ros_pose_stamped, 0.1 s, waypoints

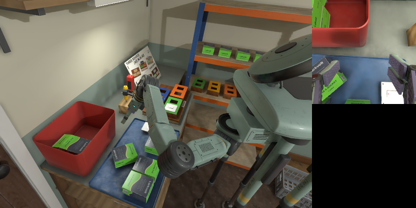R 708 -154 169, 44 -9 -89, -28 -96 -4, 93. Base. Camera 588 548 788, -3 -80 -60, -100 -1 6
pose: {position: {x: 0.7078, y: -0.1545, z: 0.1691}, orientation: {x: 0.962, y: -0.144, z: 0.231, w: 0.013}}
gripper: {position: 0.0935}
base: {forward: 0.0000, left: 0.0000, turn_left: 0.000}

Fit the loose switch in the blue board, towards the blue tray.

pose: {position: {x: 0.6218, y: -0.2008, z: 0.1110}, orientation: {x: 0.984, y: -0.150, z: 0.100, w: 0.007}}
base: {forward: -0.0001, left: -0.0004, turn_left: 0.000}
